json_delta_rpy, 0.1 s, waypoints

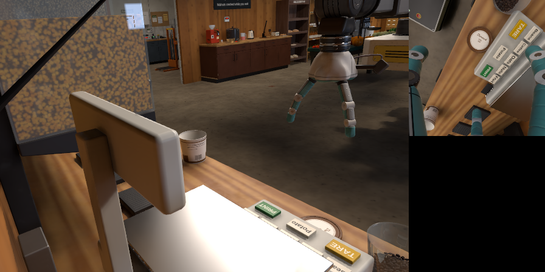R -6 629 304, 0 0 -100, -1 100 0, 142, tips 0 -82 147, 71 41 147, -71 41 147. Camera -351 1235 526, 75 -56 -36, -61 -79 -6

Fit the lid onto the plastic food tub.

{"arm": {"position": {"x": -8.9, "y": -1.7, "z": -0.2}, "rotation": {"roll": 0.2, "pitch": 0.1, "yaw": -0.8}}}
